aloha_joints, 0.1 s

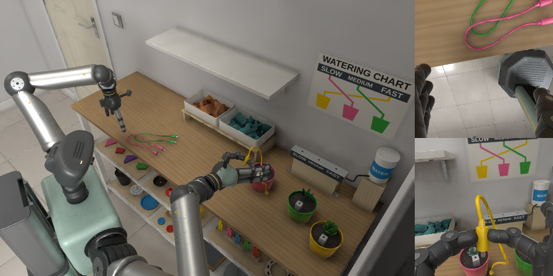R joints 148 59 -114 138 -54 -41 -116, 582 -193 317, 99 15 -7, 15 -99 0, 9, tips 0 -16 128, 23 78 145, 0 11 131, -23 86 142. L joints 17 143 -6 120 -73 51 -153, 327 454 168, 0 0 -100, 0 -100 0, 126, tips 0 76 145, 23 -74 147, 0 -74 147, -23 -74 147. Torso joints 509. Base. Camera 86 -764 1107, 38 63 -68, 85 -53 -3
[0.292, 2.502, -0.103, 2.093, -1.268, 0.895, -2.670, 1.00, 0.000, 0.076, 0.145, 0.023, -0.074, 0.147, 0.000, -0.074, 0.147, -0.023, -0.074, 0.147, 2.583, 1.031, -1.984, 2.404, -0.936, -0.713, -2.033, 0.07, 0.000, -0.016, 0.128, 0.023, 0.078, 0.145, 0.000, 0.011, 0.131, -0.023, 0.086, 0.142, 0.509, 0.000, 0.000, 0.000]

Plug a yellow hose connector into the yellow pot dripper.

[0.292, 2.502, -0.102, 2.094, -1.268, 0.895, -2.669, 1.00, 0.000, 0.076, 0.145, 0.023, -0.074, 0.147, 0.000, -0.074, 0.147, -0.023, -0.074, 0.147, 2.579, 1.094, -1.979, 2.415, -0.885, -0.691, -2.121, 0.00, 0.000, -0.012, 0.126, 0.023, 0.078, 0.145, 0.000, 0.002, 0.126, -0.023, 0.088, 0.140, 0.509, 0.000, 0.000, 0.000]
